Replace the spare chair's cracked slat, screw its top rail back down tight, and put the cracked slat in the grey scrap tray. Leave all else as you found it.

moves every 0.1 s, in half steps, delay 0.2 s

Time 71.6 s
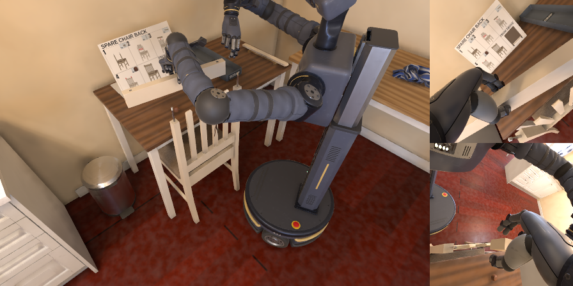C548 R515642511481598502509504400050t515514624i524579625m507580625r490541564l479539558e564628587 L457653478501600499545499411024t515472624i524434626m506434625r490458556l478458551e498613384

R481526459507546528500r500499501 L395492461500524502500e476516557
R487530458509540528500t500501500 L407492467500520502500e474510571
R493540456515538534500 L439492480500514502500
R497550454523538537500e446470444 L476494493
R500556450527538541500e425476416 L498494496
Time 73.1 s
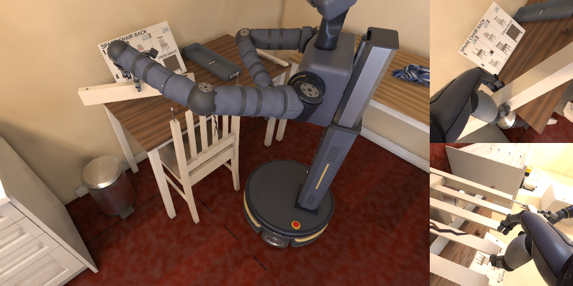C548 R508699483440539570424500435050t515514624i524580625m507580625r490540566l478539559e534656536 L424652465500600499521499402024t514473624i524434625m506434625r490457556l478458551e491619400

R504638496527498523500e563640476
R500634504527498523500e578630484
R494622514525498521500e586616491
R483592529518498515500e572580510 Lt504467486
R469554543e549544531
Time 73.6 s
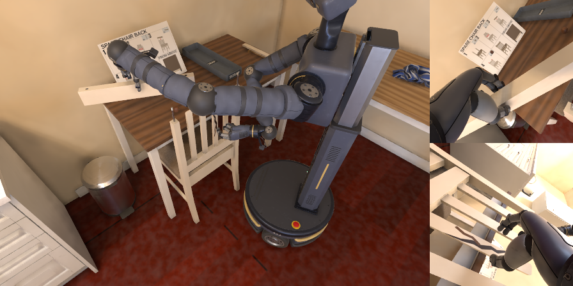C548 R508731482435511575424500435050t515514624i524580625m507580625r490540566l478539559e548687531 L424652465500600499521499402024t514473624i524434625m506434625r490457556l478458551e491619400

R458528555e531520545
R454518557500500500500e527512547
R465510541e519508533
R487504518
hold
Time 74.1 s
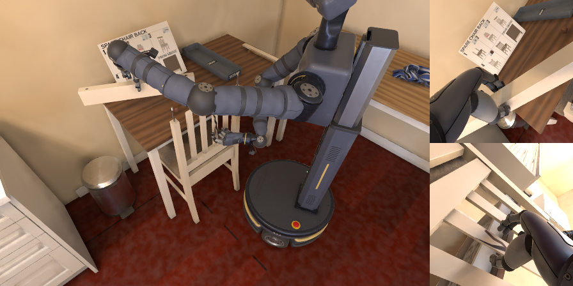C548 R499746494435500576424500435050t515514624i524580625m507580625r490540566l478539559e562700539 L424652465500600499521499402024t514473624i524434625m506434625r490457556l478458551e491619400

hold
hold
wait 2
L504494500
hold
hold
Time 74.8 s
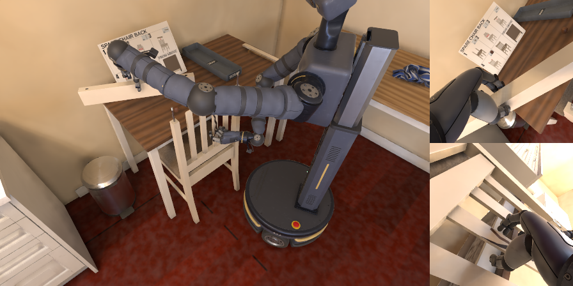C548 R498746495435500576424500435050t515514624i524580625m507580625r490540566l478539559e562700540 L424651465500600499521499402024t514473624i524434625m506434625r490457556l478458551e491619400

hold
R500500500t500506500i500495500m500494500
R500502500t500512500i500489500m500488500e510508500
R500504498t500512500i500489500m500488500e516512502 Lt505467486
R500504500t500510500i500489500m500488500e514510502 L502496502
R500502500t500509500i500490500m500495500e512508502
R500502502t501503499i499500500m500498499e512508502
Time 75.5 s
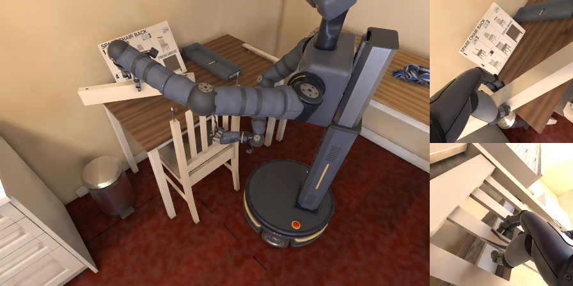C548 R498746495435500576424500435031t515524624i524570625m507570625r490540566l478539559e564701539 L424651465500600500521499402024t514473624i524434625m506434625r490457556l478458551e491619400

Rt502513496i499497499m499494497r500500498l500500498
R502502500t503522492i498492497m499490495r500500497l501500497 L502496500
Rt503523492i499490497m499488495
Rt503524492i499487496m500486494r500500497l501501498
Rm500486495r500500497l501500498
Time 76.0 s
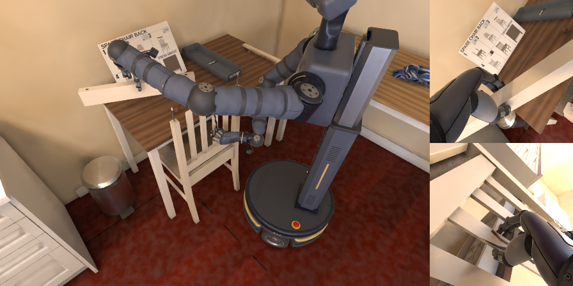C548 R497747495435500576424500435025t514527624i523568625m506567625r490540564l479539558e566703540 L424651465500600499521499402024t515473624i524434625m506434625r490457556l478458551e491619400

Rl500500498
R500498500r500500497l500500498
hold
R500494502i498489497r500501497l500501498
R502466502
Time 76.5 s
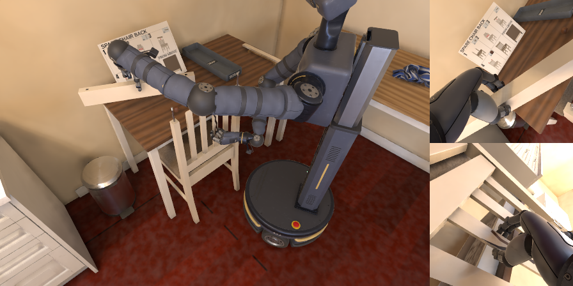C548 R497747495435500576424500435024t515527624i524567625m507566625r490540560l479540554e566703539 L424651465500600499521499402024t515473624i524434625m506434625r490457556l478458551e491619400

R504430500
R502400500496500496500r499501498l500501498
R498382502490500492500e473458547
R494368502484500487500e469452545
R492362500477500481500i499488497r500502499e471454537
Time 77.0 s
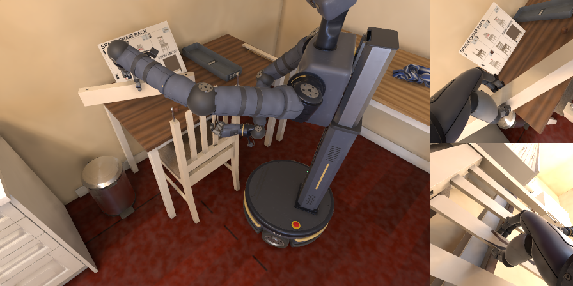C548 R498730495434504575425500434024t515527624i523567625m507566625r490541557l478541551e564699546 L424651465500600500521499402024t515473624i524434625m506434625r490457556l478458551e491619400

R490360504469502473500e475456531
R490362510461502467500e477456525
R489370518457500463500e479458523
R487380526455500461500e479460519
R477388537453500461500e479456519
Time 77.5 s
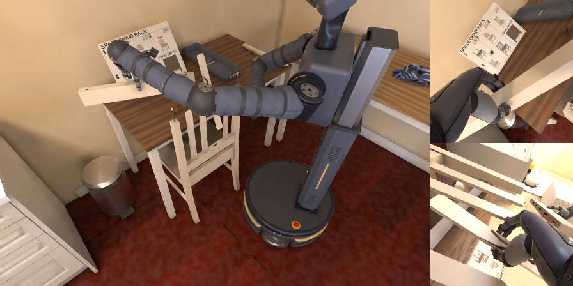C548 R495695496440541569425501434024t515527624i524567625m507566625r490543556l478542551e556687556 L424651465500600500521499402024t515473624i524434625m506434625r490457556l478458551e491619400

R469394547453500461500e477430535
R466398557453500461500e479408549
R468402567453502461500e489420546
R485416585455500463500
R505436604461500467500
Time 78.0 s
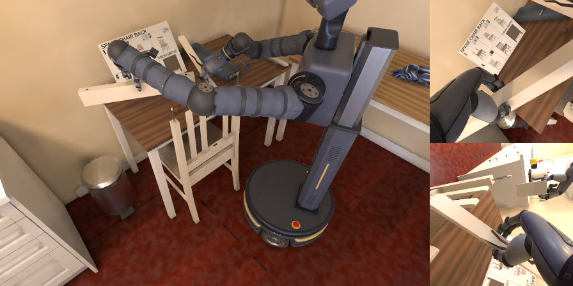C548 R488667508464584541425500434024t515527624i524567625m507566625r490543556l478542551e551670564 L424652465500600500522499402024t515473624i524434625m506434625r490457556l478458551e491619400

R532468615471500477500
R554494616482500485500
R564504616486500486500
R566502614488500488500e590498569
R560504616488500488500e592488565
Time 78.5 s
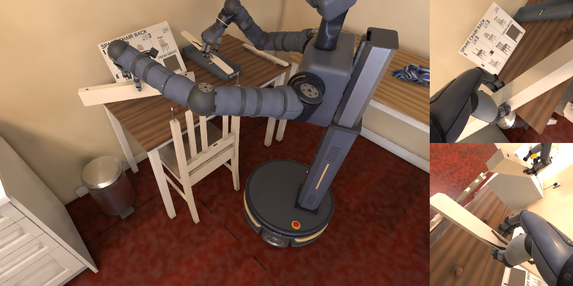C548 R495657536486598515425499434024t515527624i524567625m507566625r490543556l478542551e560664579 L424651466500600500521499402024t515473624i524434625m506434625r490457556l478458551e491619400

R554504618488500488500
R548508619488500488500
R540516619490500488500
R520526619494500492500
R498536618496502496500
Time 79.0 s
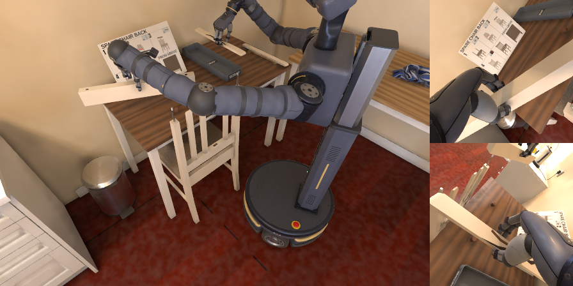C548 R511660571498600501425499434024t515527624i524567625m507566625r490543556l478542551e586664595 L424651465500600499521499402024t515473624i524434625m506434625r490457556l478458551e491619400

R480548615
R467554611
R463556609
R463560607
R467576593
